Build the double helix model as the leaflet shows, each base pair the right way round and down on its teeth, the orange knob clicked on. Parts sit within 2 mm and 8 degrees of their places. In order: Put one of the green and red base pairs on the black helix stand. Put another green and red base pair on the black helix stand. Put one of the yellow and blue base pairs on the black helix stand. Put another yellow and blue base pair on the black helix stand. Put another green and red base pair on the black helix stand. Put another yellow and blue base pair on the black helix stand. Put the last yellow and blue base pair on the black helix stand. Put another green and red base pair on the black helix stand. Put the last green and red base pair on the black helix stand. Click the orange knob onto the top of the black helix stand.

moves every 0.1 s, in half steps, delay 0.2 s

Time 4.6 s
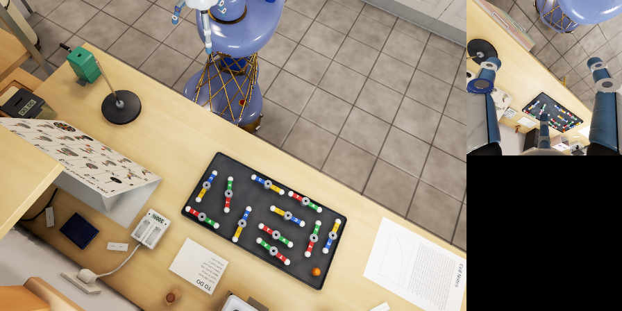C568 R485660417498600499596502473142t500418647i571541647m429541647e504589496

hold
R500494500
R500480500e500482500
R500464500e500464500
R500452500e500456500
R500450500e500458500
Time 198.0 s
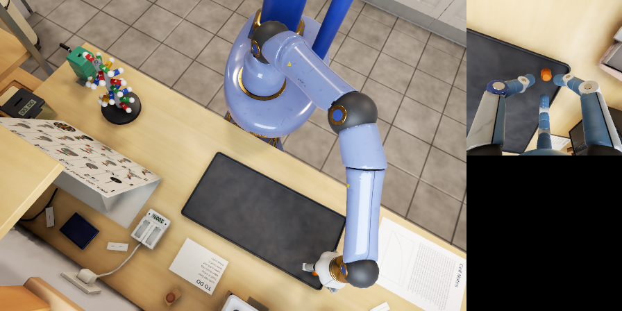C568 R576725257500600503437502422036t500474647i522513647m478513647e568630330

hold
hold
R501502497500504500500
R502506496500506500500
R502510496500510500500
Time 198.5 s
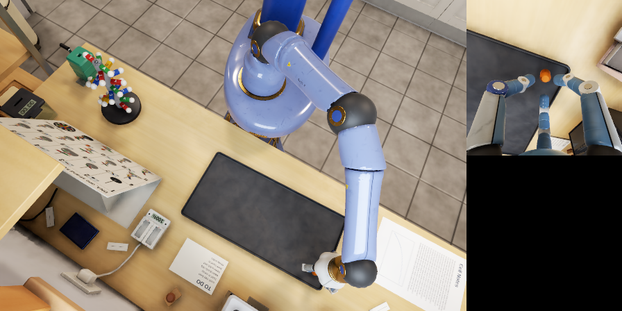C568 R575726257500600502437502422036t500474647i522513647m478513647e568630330

R502514496500512500500
R502520499500510500500
R502526499
R502522499
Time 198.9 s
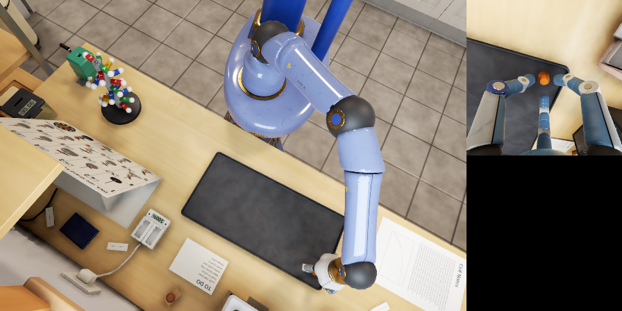C568 R576728256500600503431502427036t500474647i522513647m478513647e568633329

R499516498
hold
hold
hold
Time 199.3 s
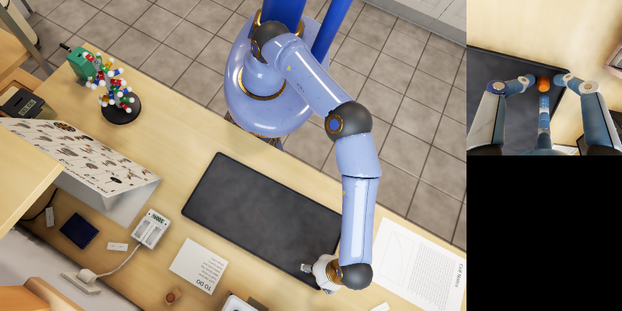C568 R576733256500600503431502428036t500474647i522513647m478513647e568635328

Rt500507500i495497500m505497500
Rt500512500i491494500m510494500
Rt500512500i490494500m511494500
Rt500506500i495497500m505497500
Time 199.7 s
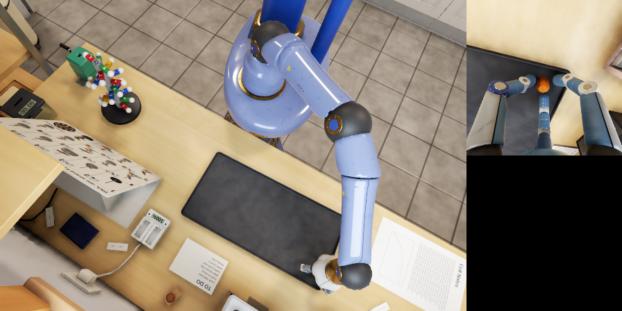C568 R576733256500600503431502428026t500480647i518511647m482510647e568635328

Rt500505498i495497498m505497497
Rt500512493i485492491m515491490
Rt500519489i477487485m523487484
Rt500520488i476486483m525486483
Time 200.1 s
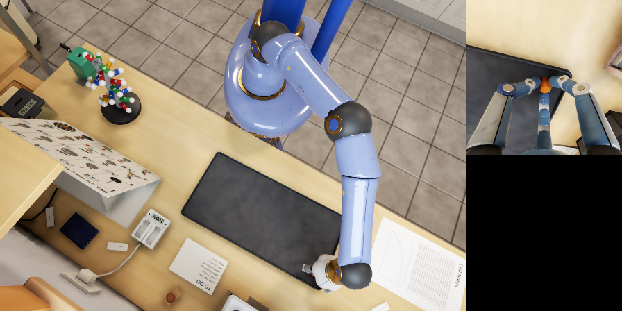C568 R576733256500600503431502428017t500485647i515509647m485508647e568635328

Rt500520488i475485482m525485482
Rt500520488m525485482
Rm526485482
Ri474485482
hold
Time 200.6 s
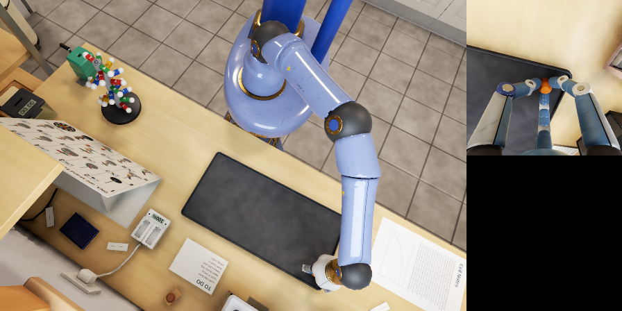C568 R576733256500600503431502428015t500486646i514508646m486508646e568635328

hold
R501490502
R499476503
R492460505
R483448511
R465442527
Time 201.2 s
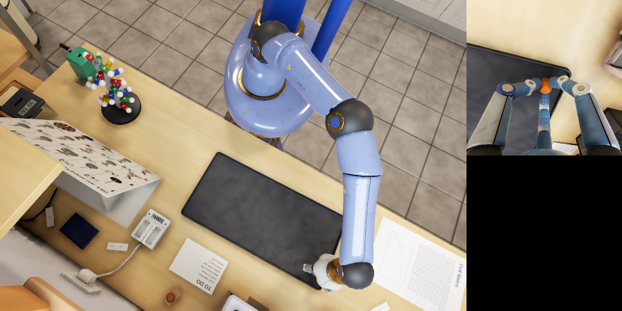C568 R575728256500600502431502428015t500486646i514509646m486508646e568632330

R448442541
R431450552
R420462557
R414466559e475434535
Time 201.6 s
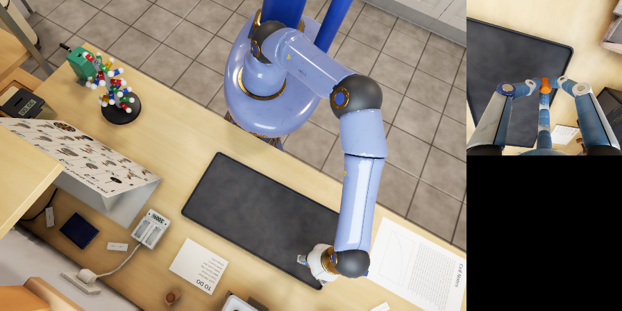C568 R565716264501600502431502428015t500486646i514509646m486508646e565615336

R411466558
R411470558
R411472561
R410472564
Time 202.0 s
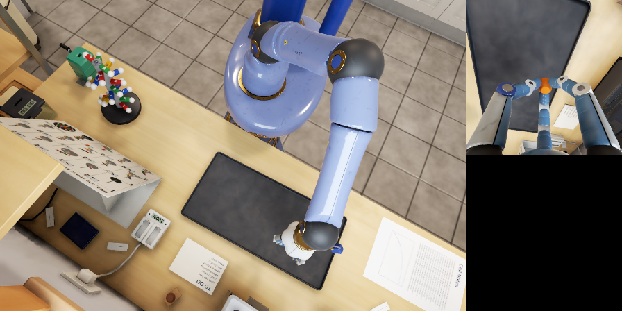C568 R547710276501600502431502428015t500486646i514509646m486508646e558602343

R410472564
R409472565
R410472564
R414472566
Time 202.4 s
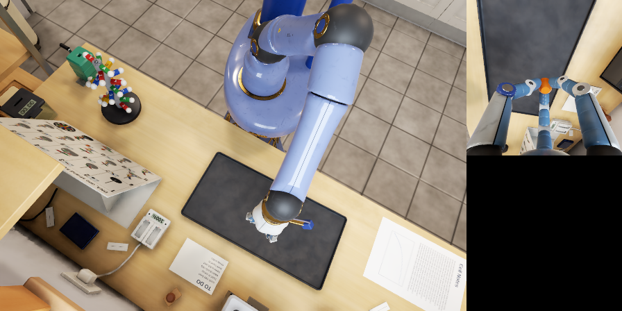C568 R528704290501600502431502428015t500486646i514508646m486508646e549591351

R417472564
R416470562
R415468560t500519489i474485481m526486483
R415470560e471480533
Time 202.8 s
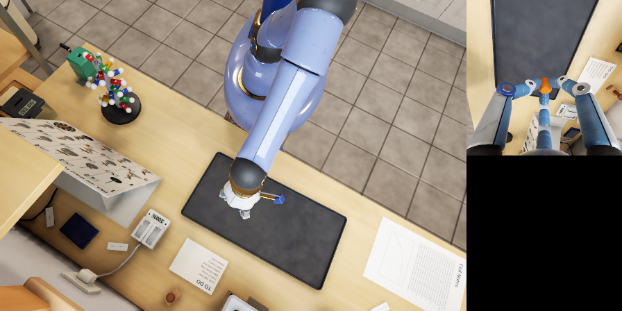C568 R510698304501600502431502428015t500486646i515508646m486508646e540584360

R415474563e473482532
R415474568e471482533
R418472568
R421472569
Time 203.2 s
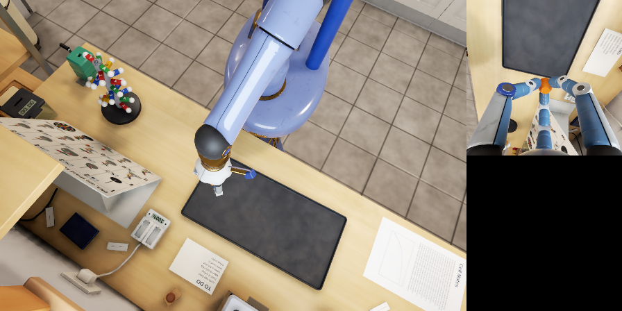C568 R492692317501600502431502428015t500486646i515508646m486508646e533580368

R421472569
R421470569
R422470570
R422472570
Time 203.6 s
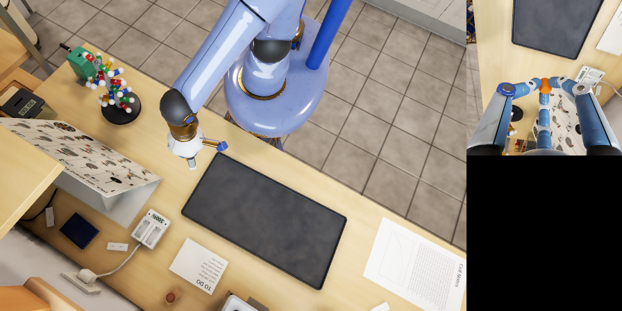C568 R476685332501600502431502428015t500486646i515508646m486508646e527577375

R419474570
R421474569
R424474569
R427472574
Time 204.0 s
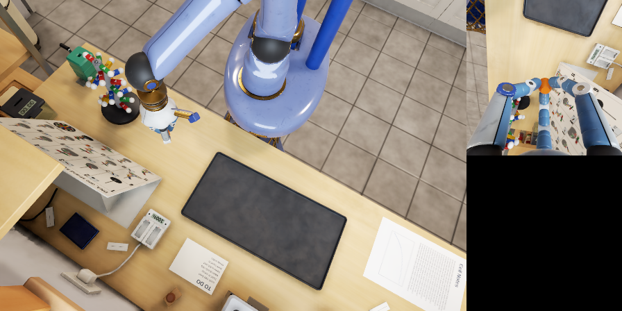C568 R459680347501600502431502428015t500486646i515508646m486508646e522576378

R428472576i473486481m527487483
R427468574
R425468571e463512488
R425470571e458516487
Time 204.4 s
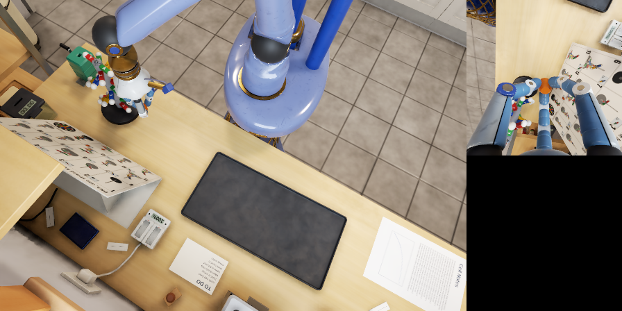C568 R443673364501600502431502428015t500486646i515508646m486508646e516577379

R427476574e451518491
R425476575e446520495
R426474573e441524498
R430476568e440526503
